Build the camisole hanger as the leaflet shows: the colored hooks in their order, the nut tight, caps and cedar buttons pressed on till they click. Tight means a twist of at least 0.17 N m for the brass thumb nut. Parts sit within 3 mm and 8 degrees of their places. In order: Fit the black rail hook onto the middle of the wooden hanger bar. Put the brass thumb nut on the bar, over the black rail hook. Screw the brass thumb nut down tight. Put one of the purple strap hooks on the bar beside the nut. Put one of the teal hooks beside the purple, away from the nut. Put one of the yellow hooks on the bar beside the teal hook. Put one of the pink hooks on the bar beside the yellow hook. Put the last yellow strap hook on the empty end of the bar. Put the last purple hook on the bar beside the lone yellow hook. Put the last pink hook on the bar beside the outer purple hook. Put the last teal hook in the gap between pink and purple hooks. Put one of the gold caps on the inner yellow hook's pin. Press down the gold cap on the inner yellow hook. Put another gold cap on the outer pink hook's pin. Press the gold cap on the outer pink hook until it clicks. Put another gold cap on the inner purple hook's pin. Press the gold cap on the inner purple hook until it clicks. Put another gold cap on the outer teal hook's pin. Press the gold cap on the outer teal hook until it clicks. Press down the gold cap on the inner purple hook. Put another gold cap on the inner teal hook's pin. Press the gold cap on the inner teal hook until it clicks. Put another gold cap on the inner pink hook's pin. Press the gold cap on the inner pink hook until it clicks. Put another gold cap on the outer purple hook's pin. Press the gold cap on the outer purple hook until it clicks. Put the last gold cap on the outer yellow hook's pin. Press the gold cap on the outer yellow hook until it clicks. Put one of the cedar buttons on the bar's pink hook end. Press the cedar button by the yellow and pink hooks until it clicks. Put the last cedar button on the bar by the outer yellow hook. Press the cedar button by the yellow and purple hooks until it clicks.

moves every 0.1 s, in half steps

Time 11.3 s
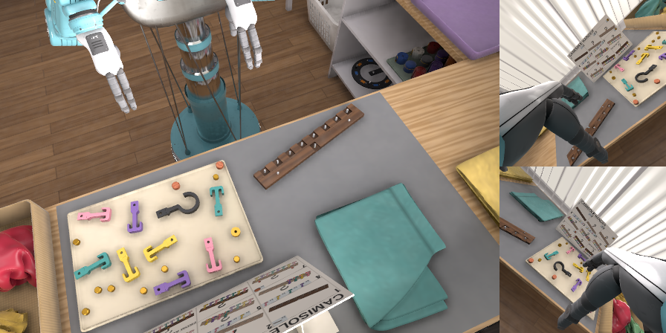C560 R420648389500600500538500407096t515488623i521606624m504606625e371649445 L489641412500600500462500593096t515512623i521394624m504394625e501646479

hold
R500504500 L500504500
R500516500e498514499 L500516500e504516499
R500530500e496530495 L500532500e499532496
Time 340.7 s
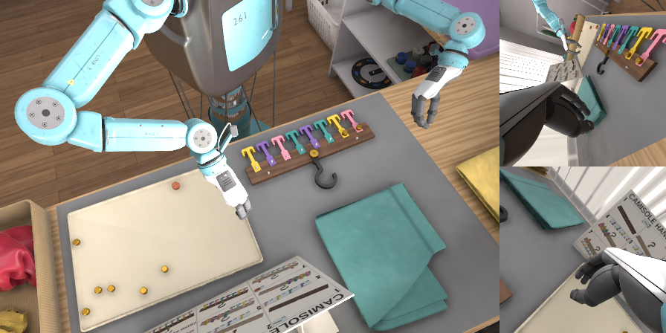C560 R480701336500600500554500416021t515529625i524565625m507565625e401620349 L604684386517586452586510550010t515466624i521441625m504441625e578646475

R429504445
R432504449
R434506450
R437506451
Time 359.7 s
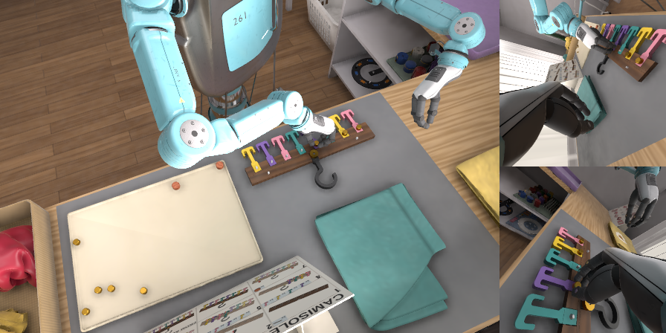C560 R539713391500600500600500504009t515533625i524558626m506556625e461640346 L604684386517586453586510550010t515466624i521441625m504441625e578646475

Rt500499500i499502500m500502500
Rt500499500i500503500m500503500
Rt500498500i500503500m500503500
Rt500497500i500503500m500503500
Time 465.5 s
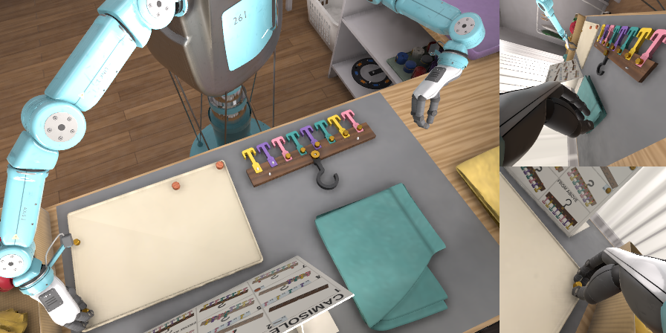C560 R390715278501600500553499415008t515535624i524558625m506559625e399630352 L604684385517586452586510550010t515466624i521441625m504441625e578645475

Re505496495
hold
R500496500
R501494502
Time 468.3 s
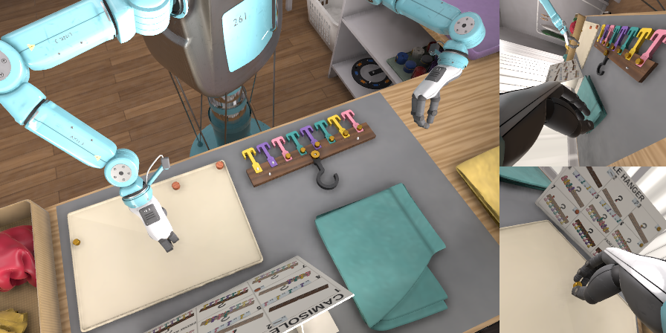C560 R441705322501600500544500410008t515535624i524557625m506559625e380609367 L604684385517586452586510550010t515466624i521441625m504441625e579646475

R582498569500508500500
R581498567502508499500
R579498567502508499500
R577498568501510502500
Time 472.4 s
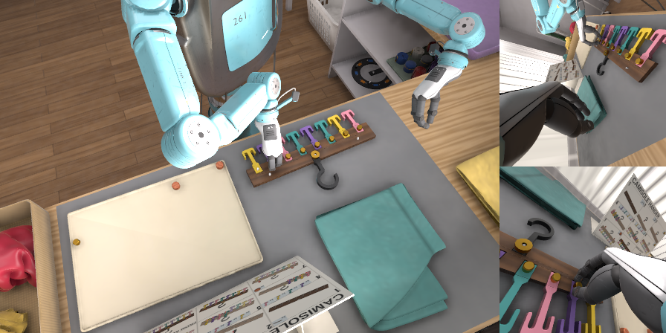C560 R506713377500600500507500400008t514535624i523557625m506559625e462644348 L604684385517586452586510550010t515466624i521441625m504441625e578646475

Rt500504500i500499500m500499500
Rt500501500m500499500
Rt500499500i499500500m500499500
Ri499501500m500501500
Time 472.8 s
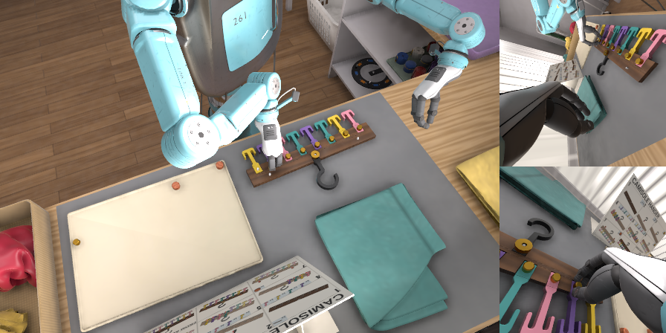C560 R506713377500600500507500400010t514534625i524557625m506559625e462644348 L604684385517586452586510550010t515466624i521441625m504441625e578646475

Rt500498500i500502500m500502500
hold
Rt501499500
Ri500502500
Ri500502500m500501500
Ri500502500
hold
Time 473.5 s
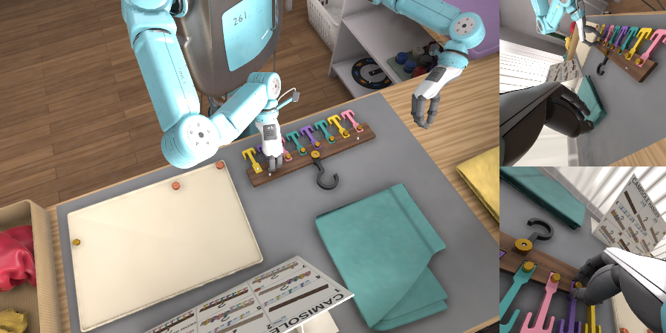C560 R506713377500600500507500400015t515532625i523561625m506562625e462644348 L604684385517586452586510550010t515466624i521441625m504441625e578646475

R500494500
R500488500i500501500
R499484498
R499486498
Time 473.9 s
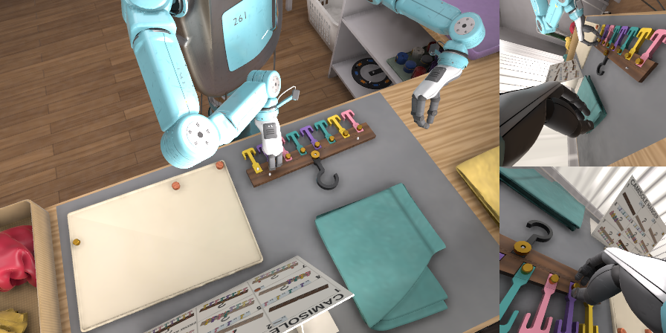C560 R506712376500600500507500400015t515532625i523562625m506562625e462643347 L604684385517586452586510550010t515466624i521441625m504441625e578646475

R500492500
hold
hold
Rt500504500i500498500m500498500
Rt500506500i500495500m500495500
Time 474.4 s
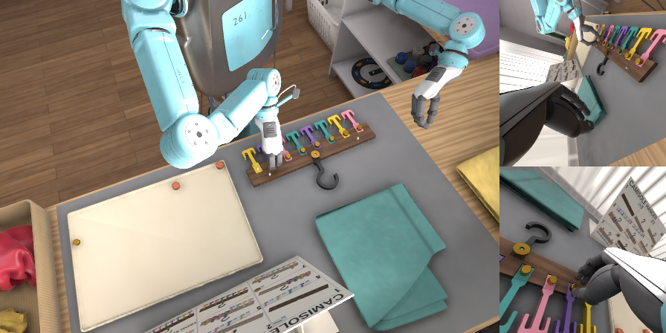C560 R506710376500600500507500400015t515533625i523562625m506562625e462643347 L604684385517586452586510550010t515466624i521441625m504441625e578646475

Rt500506500
Rt500506500i500495500m500495500
Rt500505500i500495500m500495500
Rt500505500i500495500m500495500
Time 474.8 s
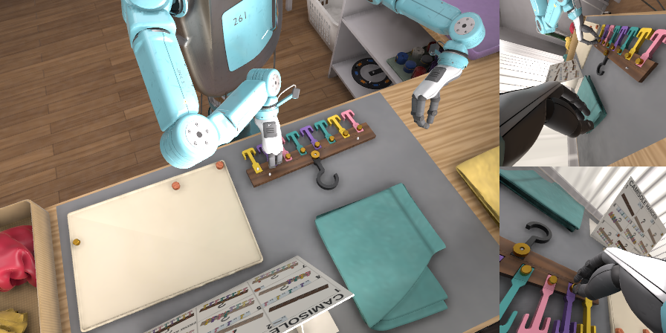C560 R506710376500600500507500400001t515540625i524556626m506555625e462643347 L604684385517586452586510550010t515466624i521441625m504441625e578646475

Ri500495500m500495500
R500504500t500504498i500499499m500499499
R500508500t501511496i499496498m500496498
R500512500t502517493i498493497m499493496
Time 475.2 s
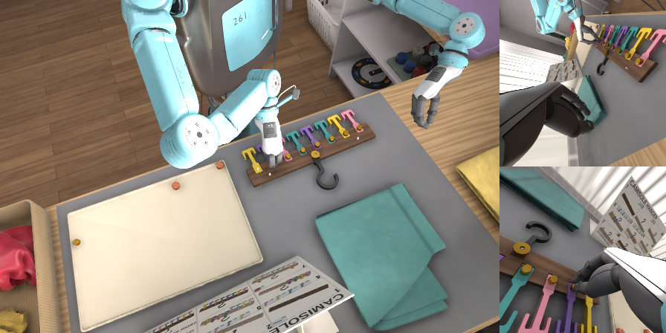C560 R506711376500600500507500400000t515544624i524553625m506552625e462643347 L604684385517586452586510550010t515466624i521441625m504441625e578646475

R500512500t502519493i498491497m499492496
R499516498t502513495i499494498m500495497
R499518496t501507498i500498499m501498499
R497522497t501505499m500499500e501504504
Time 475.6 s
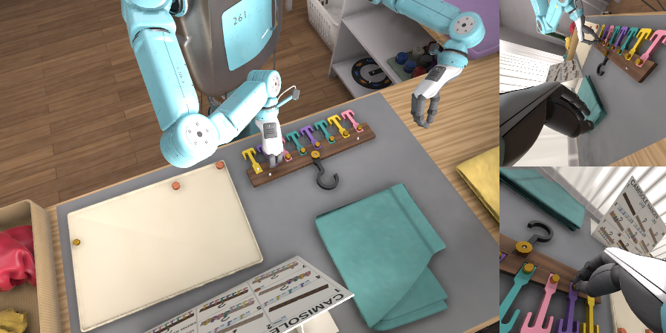C560 R506712377500600500507500400000t515544624i524551625m506551624e462643347 L604684386517586452586510550010t515466624i521441625m504441625e578646475

R497526497t501506498
hold
hold
hold
hold
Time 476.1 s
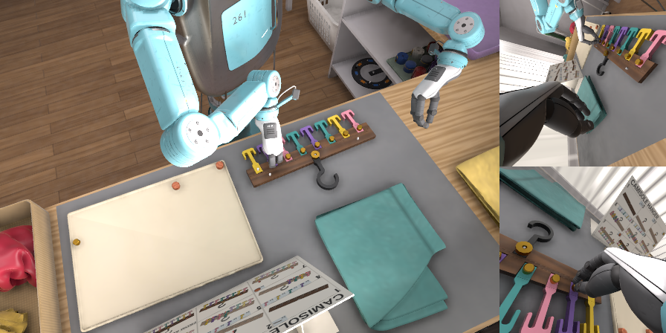C560 R507712377501600500508500400000t514544624i524551625m506550623e462643348 L604684386517586452586511550010t515466624i521441625m504441625e578645475

R497518497
R497508497
R497500497
R498494499500502500500
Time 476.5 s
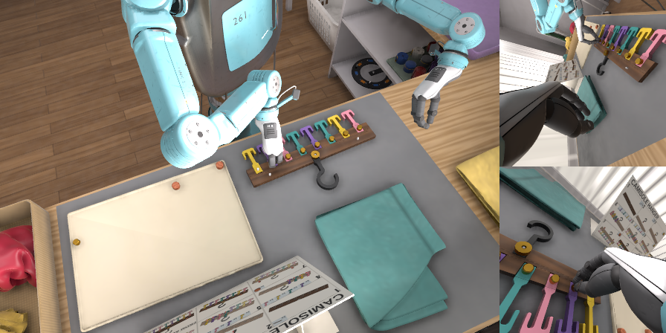C560 R506711376500600500507500400000t515544624i524552625m506551624e462643347 L604684385517586452586510550010t515466624i521441625m504441625e578645475

R498494499t501502499i500502500m501503500
R500496500t500492500i500507500m501508500
Rt500486501i501510501m501511501
Rt500486501i500510501m500510501
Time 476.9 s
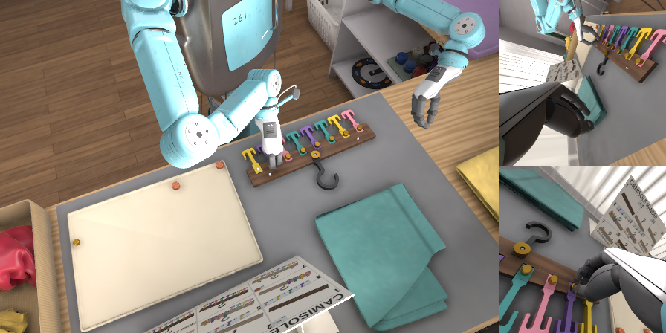C560 R506711376500600500507500400010t515535624i525560625m507560625e462643347 L604684385517586452586510550010t515466624i521441625m504441625e578645475

hold
hold
hold
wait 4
R500506500
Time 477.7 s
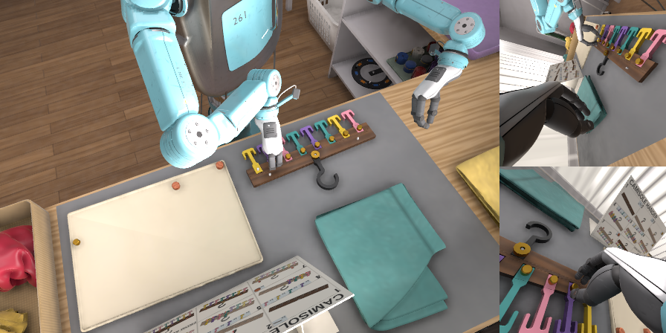C560 R506711376500600500507500400020t515530625i524564626m506564625e462643347 L604684385517586452586510550010t515466624i521441625m504441625e578645475

R498512501
R498516501
R500514500
R500508500
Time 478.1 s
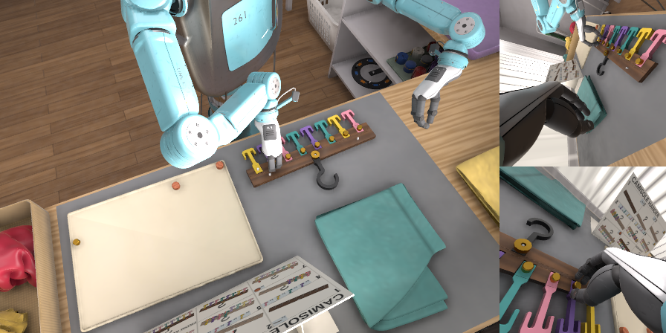C560 R506713377500600500507500400020t515530625i524564626m506564625e462644348 L604684385517586452586510550010t515466624i521441625m504441625e578645475

hold
hold
Rt500504500i500496500m500497500
Rt500507500i500493500m500495500
Rm500495500
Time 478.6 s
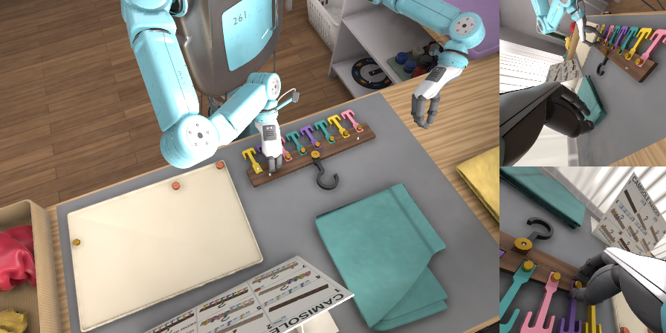C560 R506714377500600500507500400014t515533625i524561626m506562625e462644348 L604684385517586452586510550010t515466624i521441625m504441625e578645475

Rt500506500i500493500m500495500
Rt500501499i499498499m500497500
R500500500t500507497i499495498m500497498
R500498500t501514495i498493497m500495497
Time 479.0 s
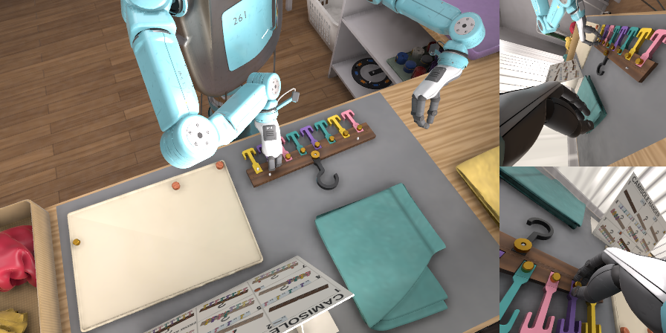C560 R506714376500600500507500400010t515534625i524558626m506559626e462644348 L604684385517586452586510550010t515466624i521441625m504441625e578645475

Rt501518494i498491497m499494497
R500496500
Rm499493497
hold
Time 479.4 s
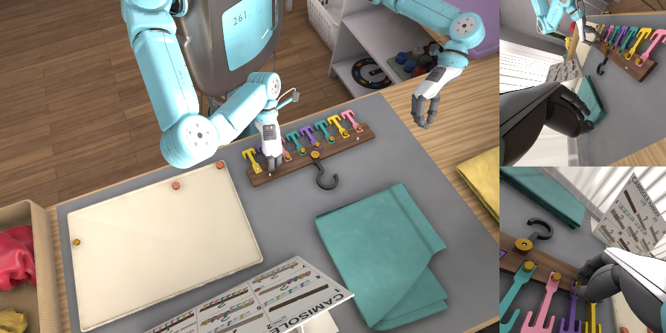C560 R506713377500600500507500400007t515536624i524558626m506559625e462644348 L604684385517586452586510550010t515466624i521441625m504441625e578645475

hold
R500500500
R500502500
R500502500
Rt501511496i499493497m500495497
Rt500504499i500498499m500498499
Rt500499500i500501500m500501500
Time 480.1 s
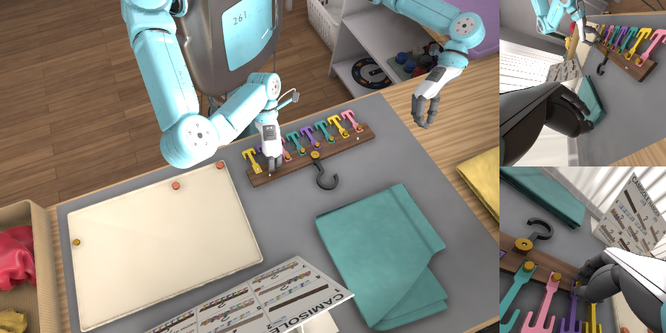C560 R506714376500600500507500400008t515536624i525558626m505559625e462644348 L604684385517586452586510550010t515466624i521441625m504441625e578645475

Rt500499500i499502500m500501500
Rt500498500i499502500m500502500
Rt500498500i500502500m500502500
Rt500496500i500506500m500505500
hold
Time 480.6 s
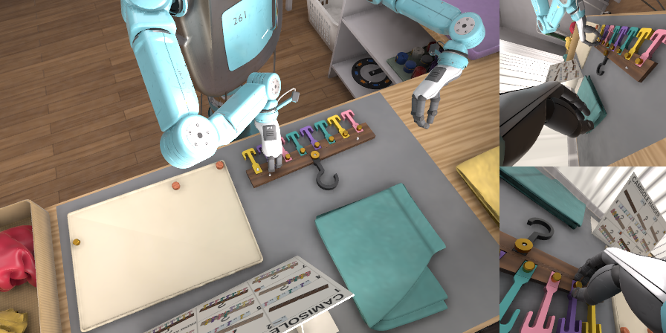C560 R506714377500600500507500400017t515532625i524563626m506564625e462644348 L604684385517586452586510550010t515466624i521441625m504441625e578645475

Ri500503500m501502500
Rm501499500
Ri500499500
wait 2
R500498500
R499494498e503492497
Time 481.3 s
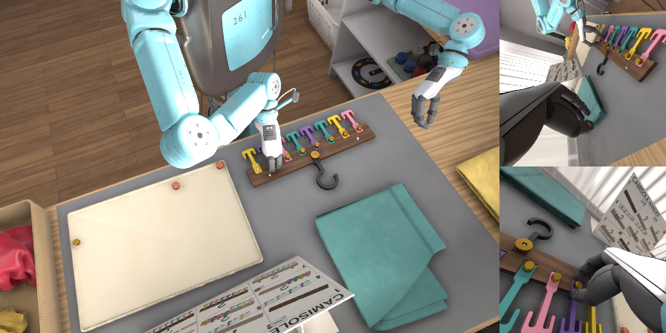C560 R506714377500600500507500400019t515530624i524564626m506564625e462644348 L604684385517586452586510550010t515466624i521441625m504441625e578645475

R499490496
R497490497
R495490495
R492490494
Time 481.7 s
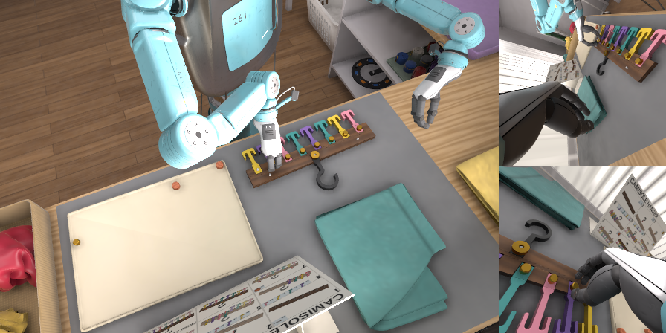C560 R505711376500600500507500400019t515530624i524564626m506564625e461642347 L604684385517586452586510550010t515466624i521441625m504441625e578645475

R489488491
R488488487500498500500
R485488483
R480488481500496500500
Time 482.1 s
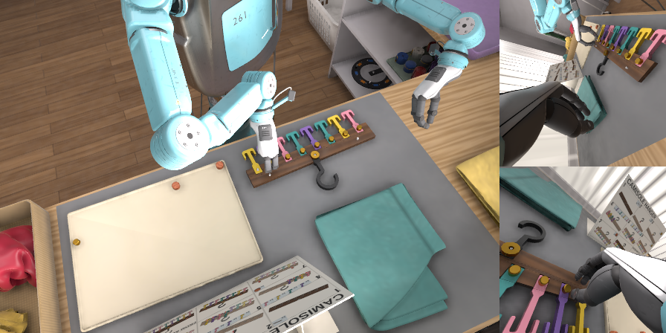C560 R503709374500600500507500400019t515530624i524564626m506564625e457640345 L604684385517586452586510550010t515466624i521441625m504441625e578645475

R475488476500496500500
R472488473500494500500e460474482
R466488468500494500500
R461488463500492500500
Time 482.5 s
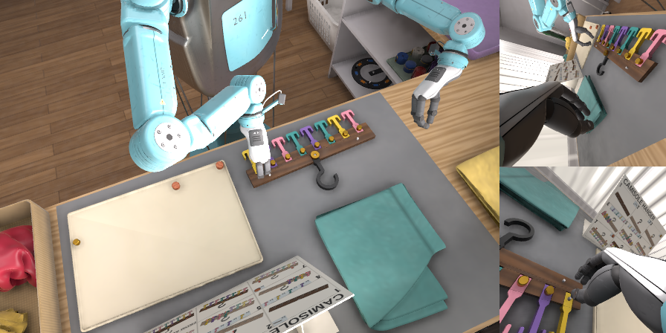C560 R497706367500600500512500401019t515530624i524564626m506564625e448635341 L604684385517586452586511550010t515466624i521441625m504441625e578646475

R456488460500492500500
R451488460500492500500
R446488455500492500500e412460498
R441490452500492500500
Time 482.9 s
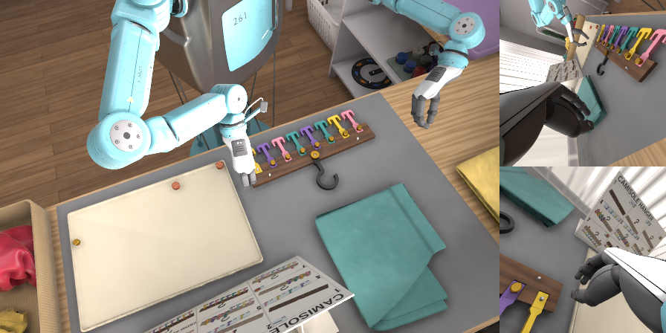C560 R486704358500600500518500402019t515530624i524564626m506564625e430628339 L604684385517586452586511550010t515466624i521441625m504441625e578646475

R435492454500492500500
R429494453500492500500t500499500m500501500
R424494451500492500500
R421494449500494500500
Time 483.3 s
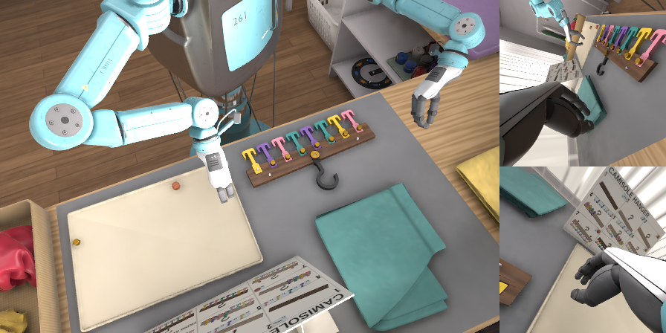C560 R473702350500600500523500403019t515530624i524564626m507564625e406620346 L604684385517586452586511550010t515466624i521441625m504441625e578646475

R416494451498494501500
R412496452498492501500
R410498453500492500500
R408498455500492500500e424468584
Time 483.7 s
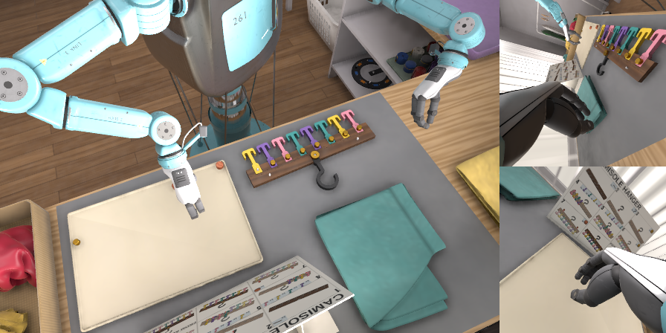C560 R453701338500600500529500404020t514529624i524564626m507565625e385612362 L604684385517586452586511550010t515466624i521441625m504441625e578646475

R408498459500492500500
R407500464499492498500
R405500466500492500500
R406502468500492500500
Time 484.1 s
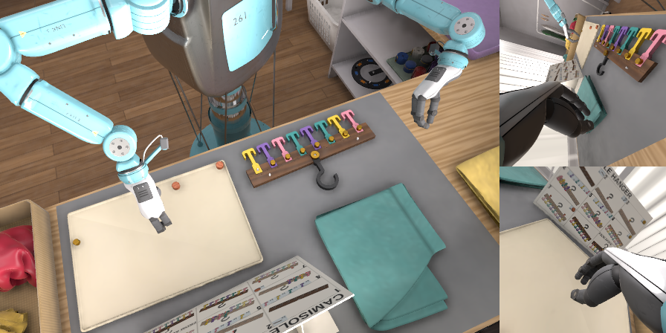C560 R432701330500600500535500406020t514529624i524564626m507565625e374605377 L604684385517586452586510550010t515466624i521441625m504441625e578646475

R409502473500492500500
R411504477500492500500
R413506479500494500500
R414506481500494500500
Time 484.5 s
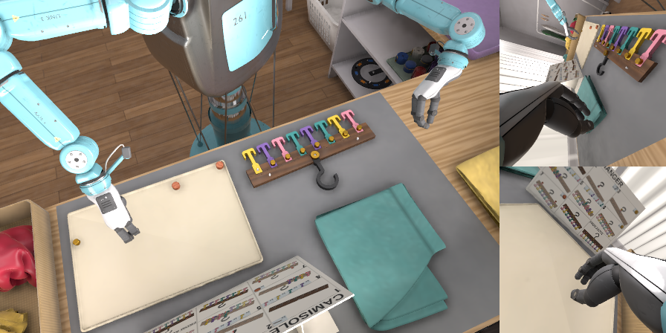C560 R413702325500600500540500408020t514529624i524564626m507565625e372599383 L604684385517586452586511550010t515466624i521441625m504441625e578646475

R419508485500492500500
R424508488500492500500
R430508488500492500500
R435510491500492500500
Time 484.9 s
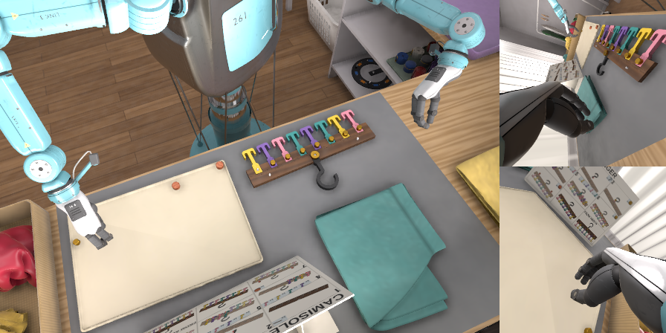C560 R396704323500600500546500411020t514529624i524564626m507565625e371600386 L604684385517586452586510550010t515466624i521441625m504441625e578646475

R440510494500492500500
R445508497500494500500i500501500
R451510497500494500500
R458510497500492500500
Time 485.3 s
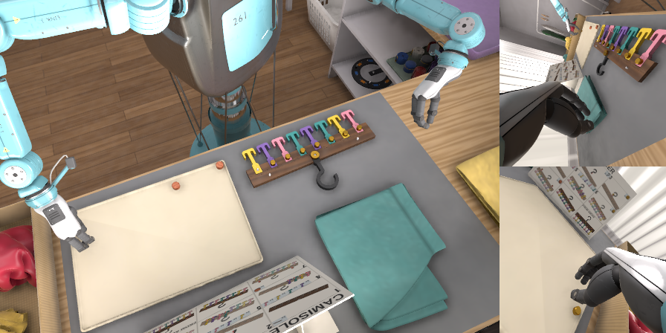C560 R384706322501600500550500414020t514529624i524565626m507565625e370603386 L604684385517586452586510550010t515466624i521441625m504441625e578646475

R464510498501492502500
R470510498501494502500
R477510498500496500500
R479510500500496500500
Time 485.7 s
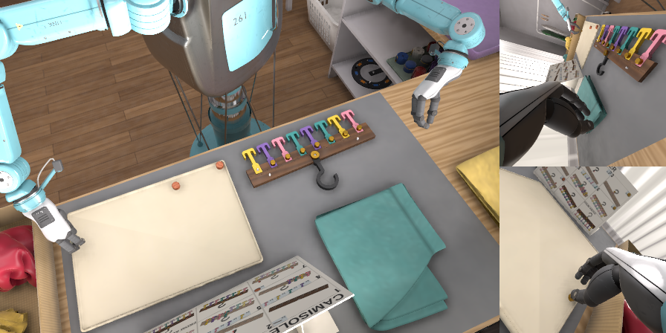C560 R378708321500600500555500416021t514529624i524565626m507565625e370606385 L604684385517586452586510550010t515466624i521441625m504441625e578646475

R484508500
R487508499
R492508500
R494508500
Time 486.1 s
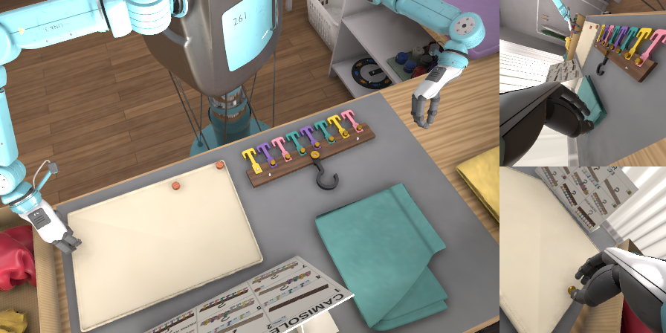C560 R375709321500600500556500417021t514529624i524565626m507565625e370608385 L604684385517586452586510550010t515466624i521441625m504441625e578646475

R496506499
R498506501
R500504500
hold
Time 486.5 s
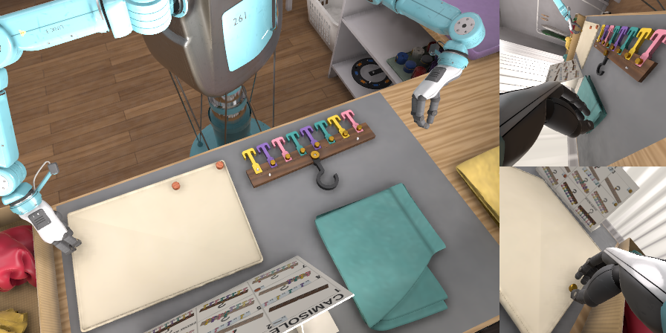C560 R374711321500600500556500417021t514529624i524565626m507565625e370609385 L604684385517586452586510550010t515466624i521441625m504441625e578646475

hold
hold
R500504500
R498510501
R498514501
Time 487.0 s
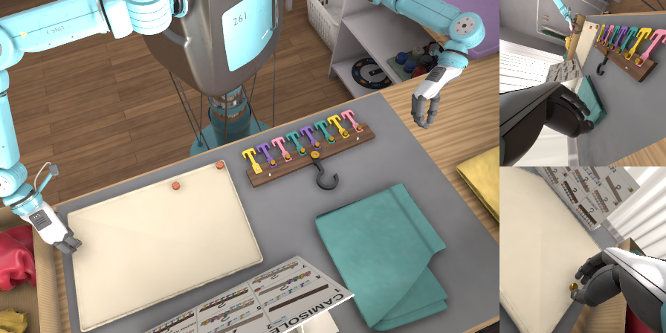C560 R374712321500600500556500417021t514529624i524565626m507565625e370610385 L604684385517586452586510550010t515466624i521441625m504441625e578646475

R500516500
R499516498
R499514498
R500508500
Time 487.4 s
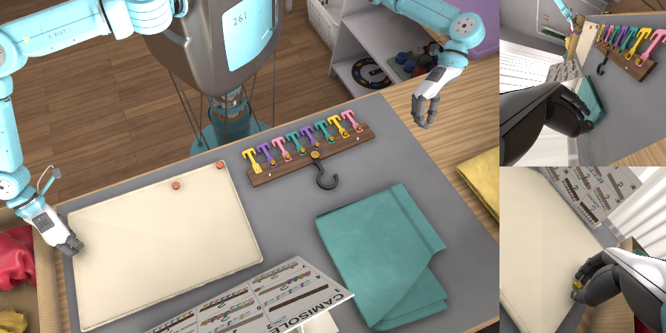C560 R374715321500600500556500417021t514529624i524565626m507565625e371613384 L604684385517586452586510550010t515466624i521441625m504441625e578646475

hold
Rt501499500
Rt501505500i500494500m500495500
hold
Rt500505500i500493500m500495500
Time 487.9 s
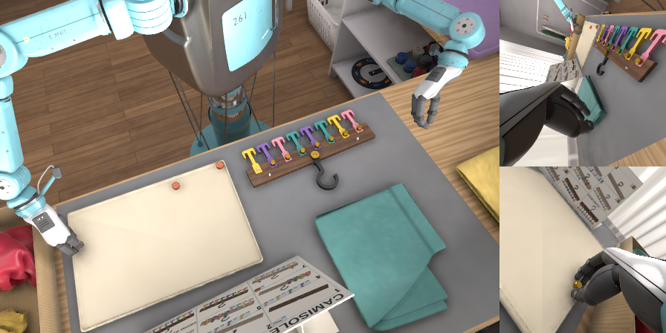C560 R374715321500600500556500417014t515533624i524561626m507561625e371613384 L604684385517586452586510550010t515466624i521441625m504441625e578646475

Rt500505500i500493500m500495500
R500500500t499500500i500493500m500495500
Rt500504499i499497499m500498499
Rt501512496i498495497m499496497
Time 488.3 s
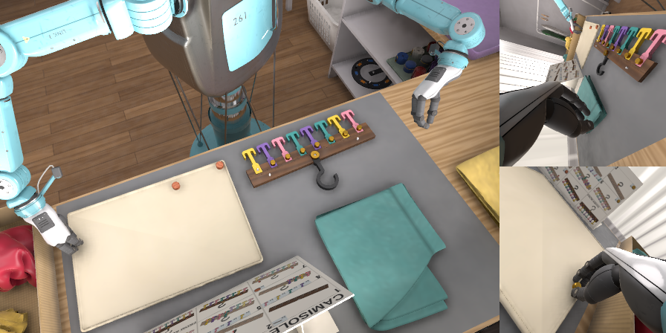C560 R374715321500600500555500417010t515532625i525556627m507558626e371613384 L604684385517586452586510550010t515466624i521441625m504441625e578646475

Rt502519493i498494496m499494496
Rt503520492i498492496m499493496
R500498500t502515495i498493497m500494497
R502496499t501511497i498493498m500495498
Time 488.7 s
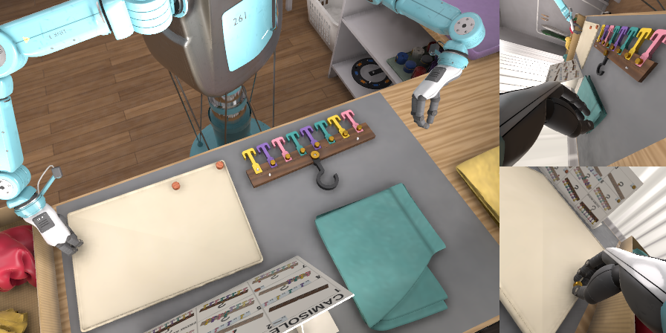C560 R374715321500600500556500417007t516537624i524558625m506558625e371613384 L604684385517586452586510550010t515466624i521441625m504441625e578646475

R502496501t501509497i498493498
R504494501t501509497i499494498m500495498
R507494502t501508497m500496498
R509492502
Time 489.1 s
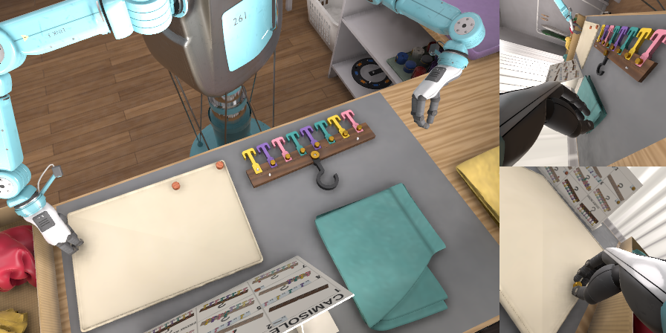C560 R375714322500600500555500417008t515535624i524557625m506558625e370612384 L604684385517586452586510550010t515466624i521441625m504441625e578646475

R511492503t500508498i499495499
R516492506i499496499m500497499
R521492507t500508498
R527490507
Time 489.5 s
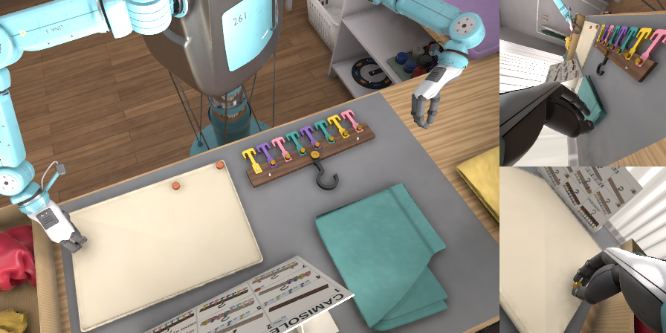C560 R378712323500600500555500417008t515535624i524557626m506559625e370609385 L604684385517586452586510550010t515466624i521441625m504441625e578646475

R533490507t501507498
R538492510
R543492513
R550490515
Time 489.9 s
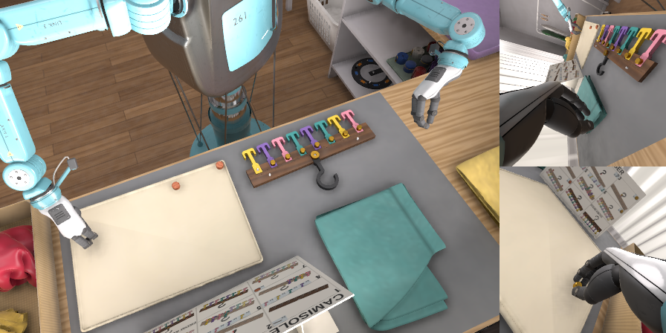C560 R386710325500600500555500417008t515535624i524557626m506559625e370606386 L604684385517586452586510550010t515466624i521441625m504441625e578646475

R557490517
R565490517
R570492520
R573492523500504500500
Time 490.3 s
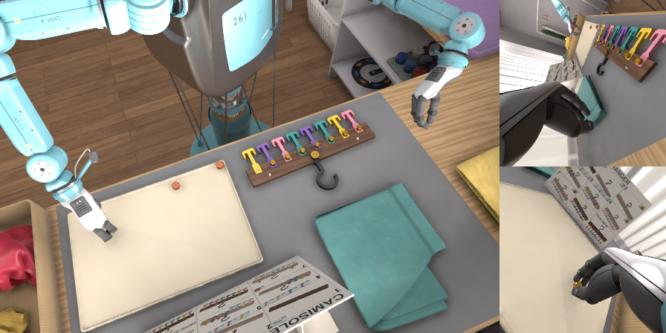C560 R400708328500600500555500417008t515535624i524557626m506559625e370603387 L604684385517586452586510550010t515466624i521441625m504441625e578646475

R576492526500506500500
R583492529499508498500
R587494530499510498500
R590494531500510500500e503524487
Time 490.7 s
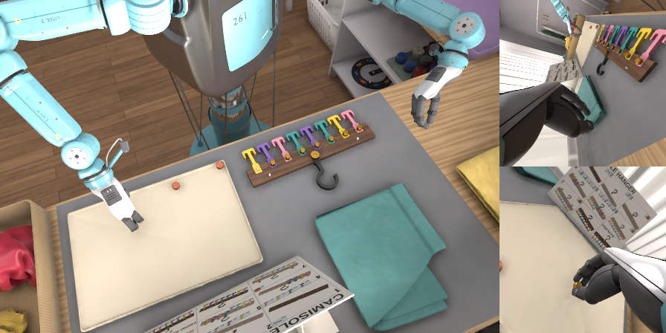C560 R415707333500600500551500414008t515535624i524557626m506559625e369605388 L604684385517586452586510550010t515466624i521441625m504441625e578646475

R591496535500510500500
R591498537500510500500
R592498539500510500500e523536450
R592498539502510499500e542522420
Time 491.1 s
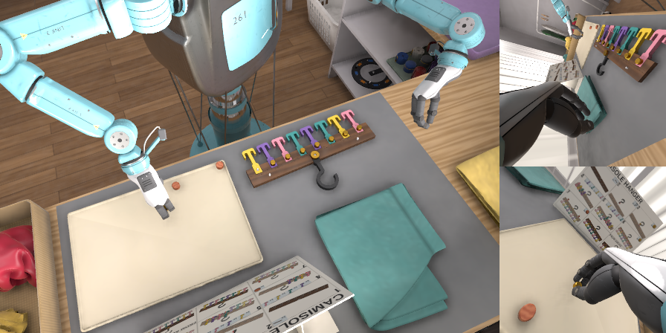C560 R437706342500600500543500410008t515535624i524557626m506559625e372613381 L604684385517586452586510550010t515466624i521441625m504441625e578645475

R592498539502510499500e564512395
R588498540500510500500e587512382
R584500541500510500500
R584502541500510500500
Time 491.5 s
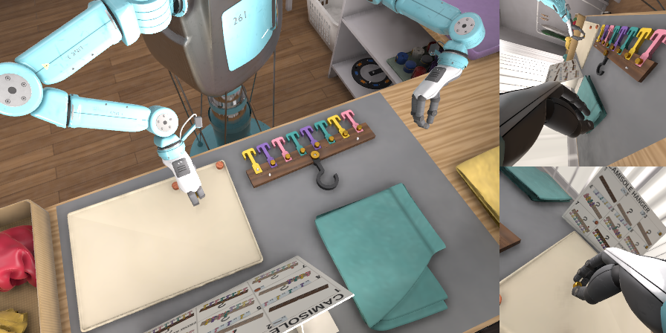C560 R456706350500600500536500407008t515535624i524557626m506559625e388616358 L604684385517586452586510550010t515466624i521441625m504441625e578645475

R582502539500510500500e622540418
R577502539500510500500e612552442
R570504541502512501500
R566502536500510500500
